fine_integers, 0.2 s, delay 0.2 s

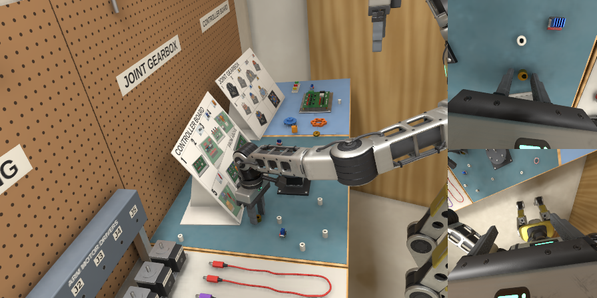R 275 53 440, 0 0 -100, 0 -100 0, 110. L 567 325 19, 0 0 -100, 18 98 0, 36. Base. Camera 211 1042 728, 44 -75 -50, -90 -41 -18
27453,5326,44036,-31411,1,0,11000,56684,32472,1898,-2792,-31263,12,3620,0,0,0

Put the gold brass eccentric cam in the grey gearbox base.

27439,5323,44036,-31412,0,-1,11000,56681,32471,1398,-2777,-31281,-3,3620,-2,-1,0
